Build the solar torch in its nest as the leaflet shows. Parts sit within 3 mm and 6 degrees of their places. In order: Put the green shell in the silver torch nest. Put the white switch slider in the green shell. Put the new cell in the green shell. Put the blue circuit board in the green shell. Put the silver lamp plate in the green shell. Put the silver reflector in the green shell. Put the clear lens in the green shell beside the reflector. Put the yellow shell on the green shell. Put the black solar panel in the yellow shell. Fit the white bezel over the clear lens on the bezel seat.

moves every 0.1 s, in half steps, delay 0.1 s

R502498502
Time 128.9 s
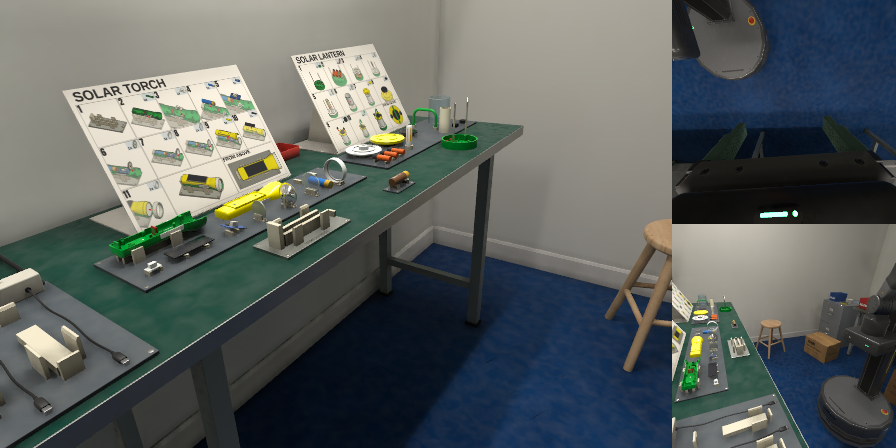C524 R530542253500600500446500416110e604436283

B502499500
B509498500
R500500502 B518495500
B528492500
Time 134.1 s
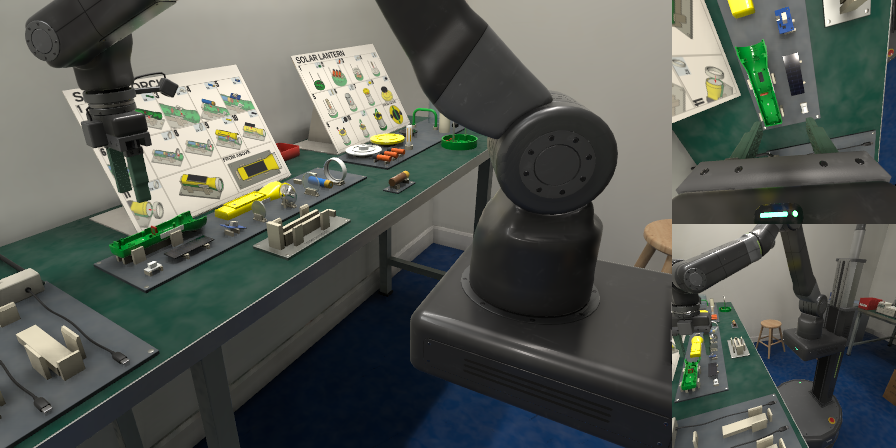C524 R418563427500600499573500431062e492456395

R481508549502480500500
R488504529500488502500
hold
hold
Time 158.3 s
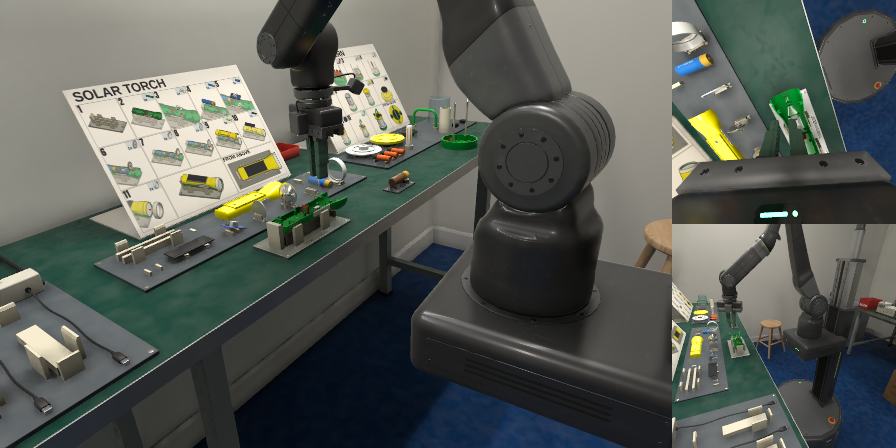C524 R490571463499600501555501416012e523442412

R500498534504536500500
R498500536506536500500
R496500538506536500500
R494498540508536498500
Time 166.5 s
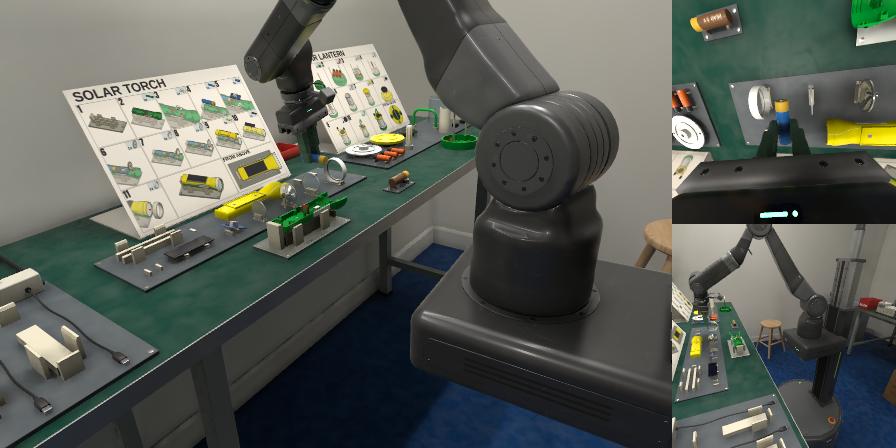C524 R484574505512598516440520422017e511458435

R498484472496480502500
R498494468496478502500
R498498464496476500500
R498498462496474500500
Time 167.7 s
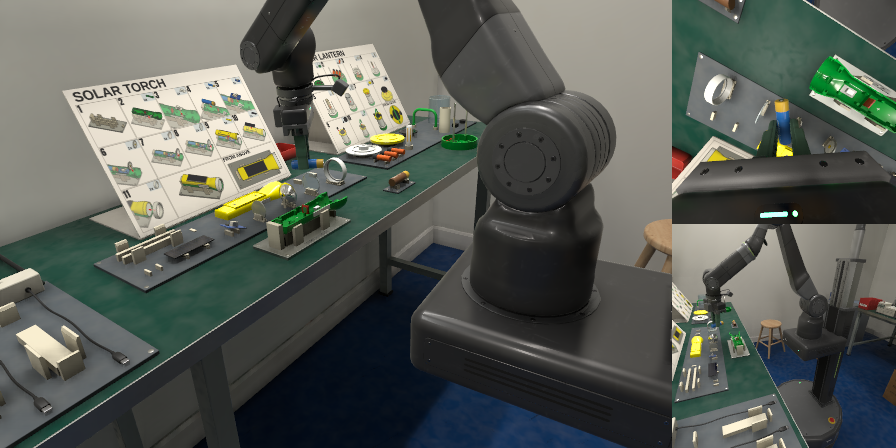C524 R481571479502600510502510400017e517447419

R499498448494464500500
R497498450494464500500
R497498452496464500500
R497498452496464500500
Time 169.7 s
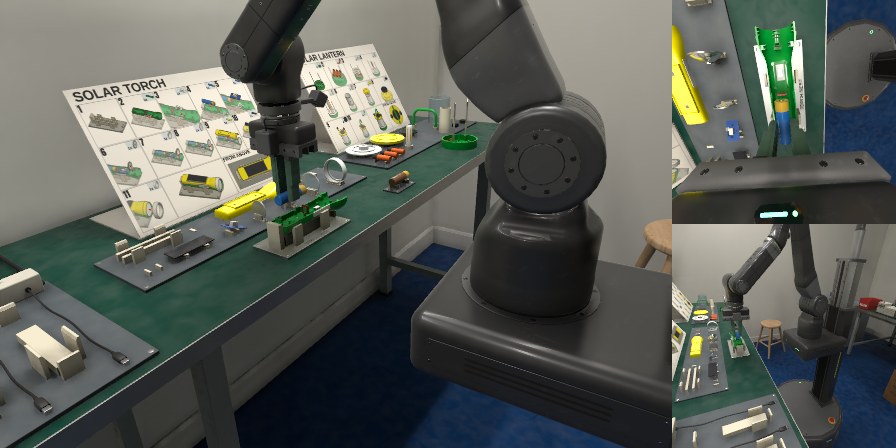C524 R477573440500600500579500439017e519441402

R500514494
R502510496
R502506498
R502506500
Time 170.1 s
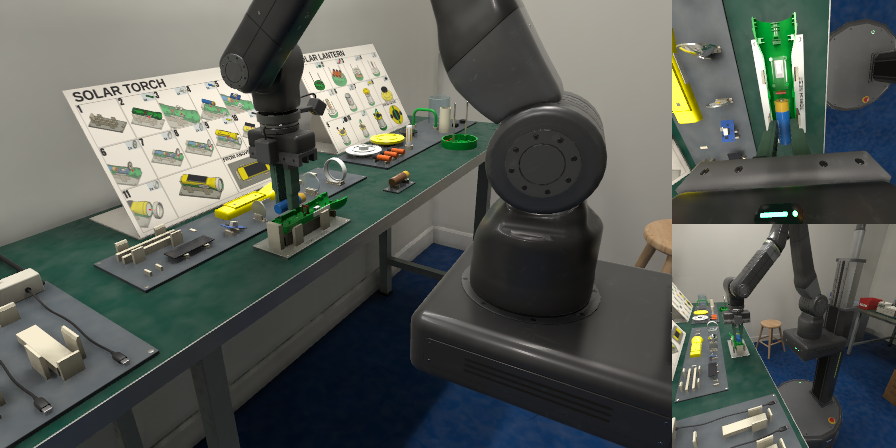C524 R477576439500600500580500440017e516442402

hold
R502504500
R502504500
R502504498
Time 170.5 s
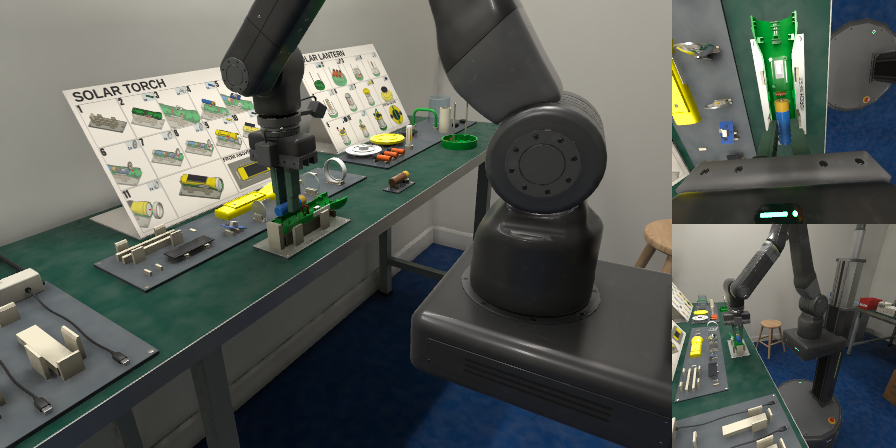C524 R477577439500600500580500440017e515442403

hold
hold
R502498500
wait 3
R500500500
R500500502
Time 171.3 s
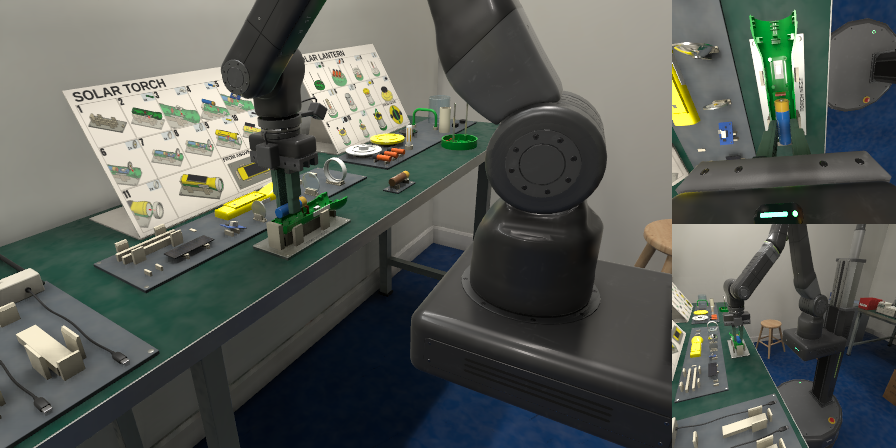C524 R477578439500600500580500440017e515443403

R502502502
R502504500
R502506498
R502506498
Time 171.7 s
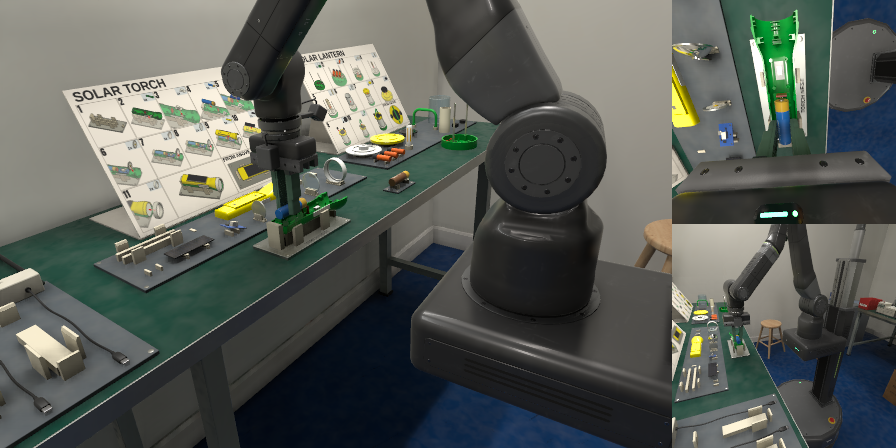C524 R477578439500600500580500440017e514443403

R502506500
R500506500
R500506500
R500504500
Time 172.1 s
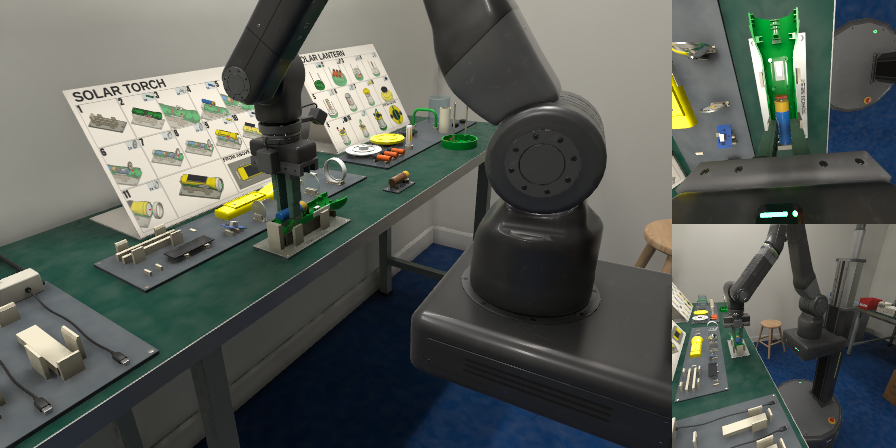C524 R477580439500600500580500440017e513444404

hold
hold
R500504500
R500506498
R500506498
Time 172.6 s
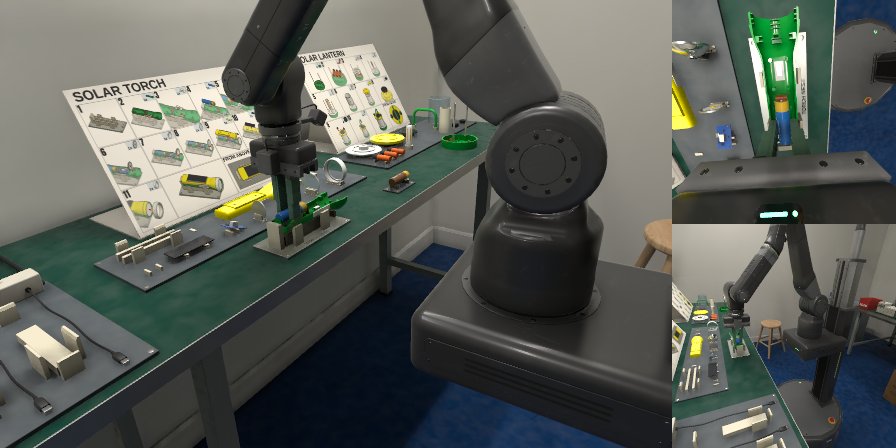C524 R477580439500600500580500440017e513444404

R500506498
R500506500
R500508500
R502510500
R502512498
hold
R502514498
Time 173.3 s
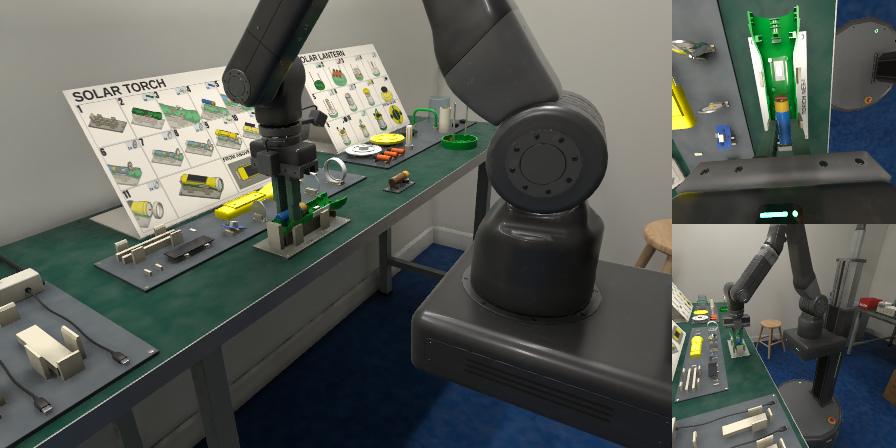C524 R477581439500600500580500440017e512444404

hold
hold
R502510498
R502508500
R502504498
R502502498
hold
hold
R500502498500500500514
R500502498500500500506
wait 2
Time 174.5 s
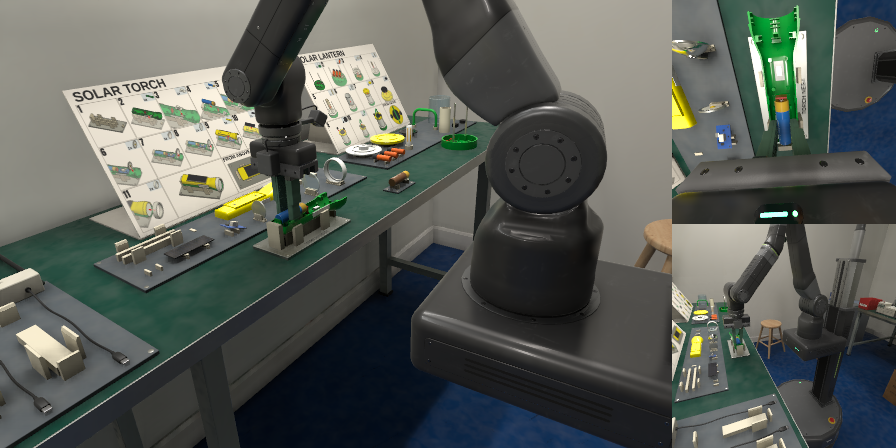C524 R477581439500600500580500440017e513444404

hold
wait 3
R502498498
R504492498
R504488500
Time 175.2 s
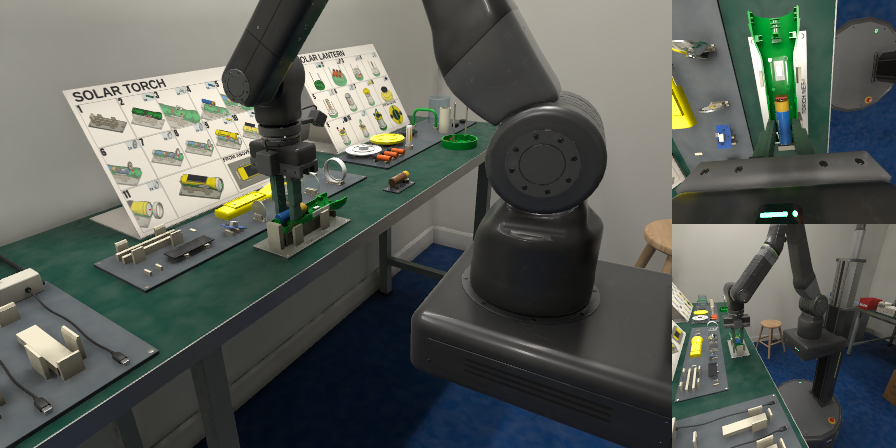C524 R477580439500600500580500440023e513444404

R504486500
R504488502
R504490502
R506492504
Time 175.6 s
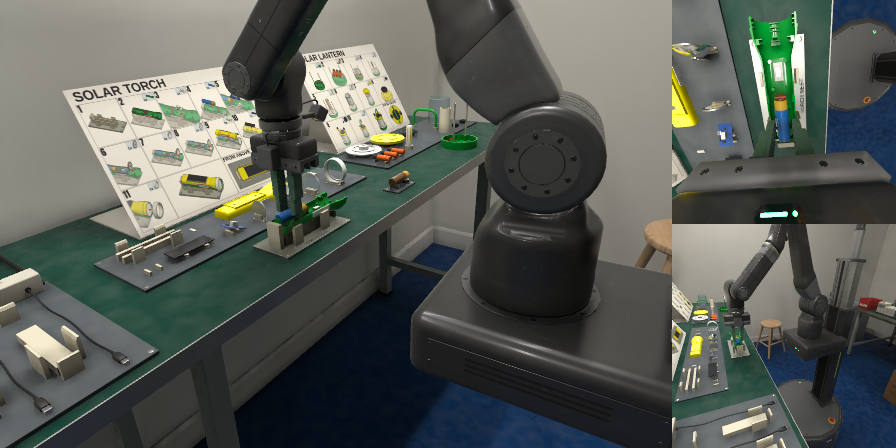C524 R477578439500600500580500440023e515443403

R506492504
hold
hold
hold
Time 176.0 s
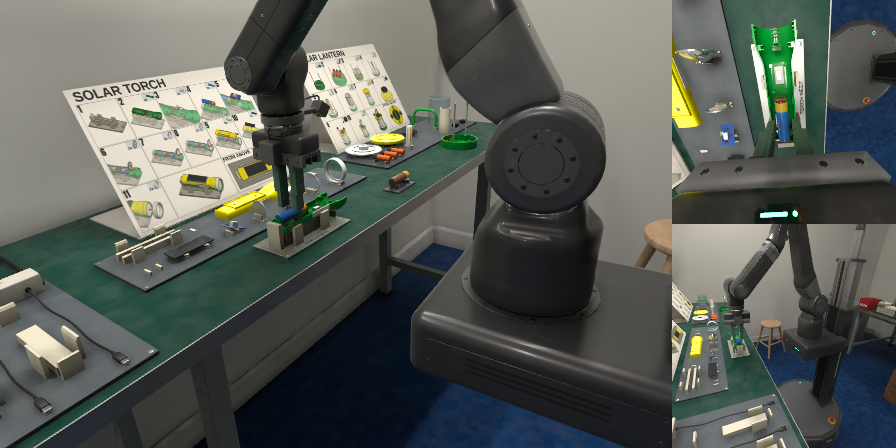C524 R478577440500600500580500440023e516442403

hold
hold
R502500500
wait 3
R502500500500500500477
hold
hold
R502498498
hold
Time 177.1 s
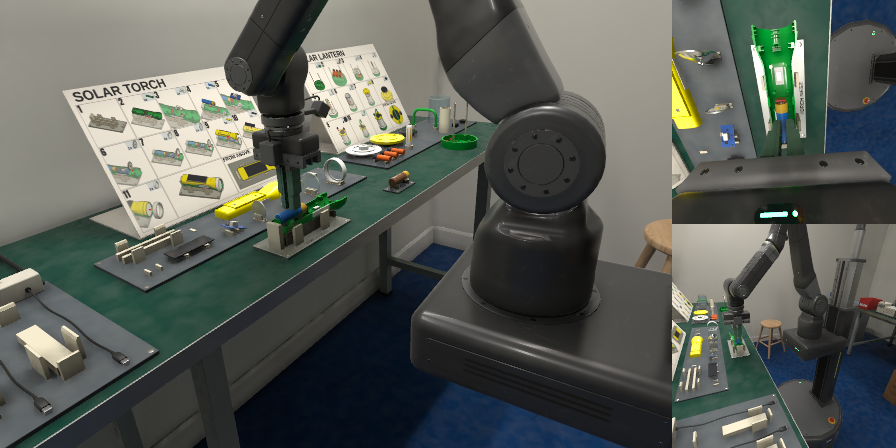C524 R478577441500600500580500440000e516442403

hold
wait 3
R502502498
R502504500
R502504500
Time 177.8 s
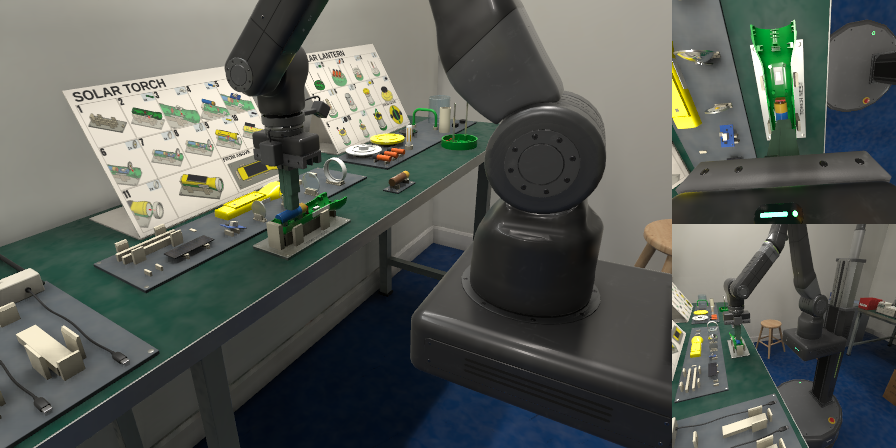C524 R478577440500600500580500440000e516442403

R502504500
R502506500
R502506500
R502506500
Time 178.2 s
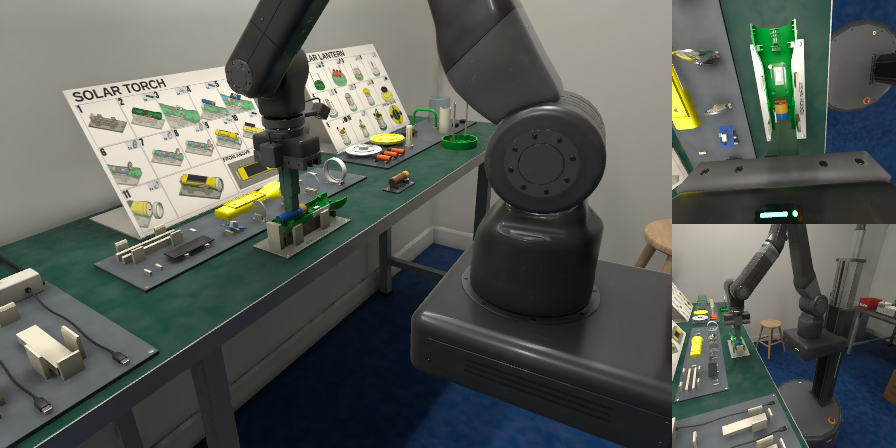C524 R478578440500600500580500440000e515443404

R502506500
R502508500
hold
R502508500
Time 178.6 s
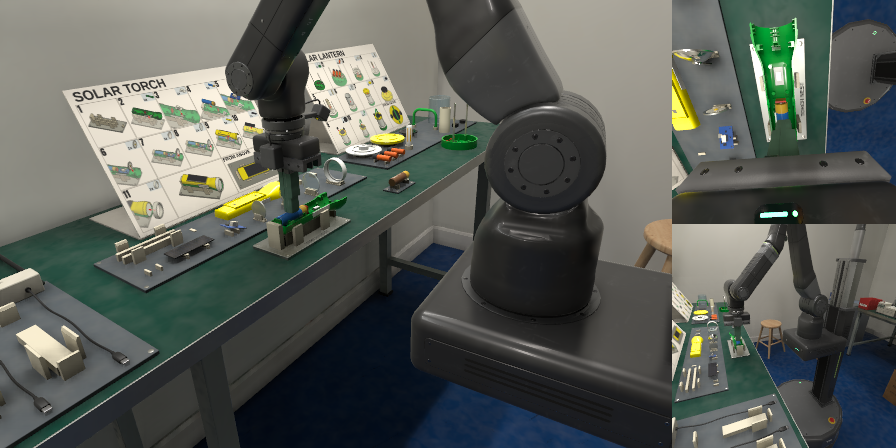C524 R478579440500600500580500440000e515443404

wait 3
R502510500
R502512500
R502514500
hold
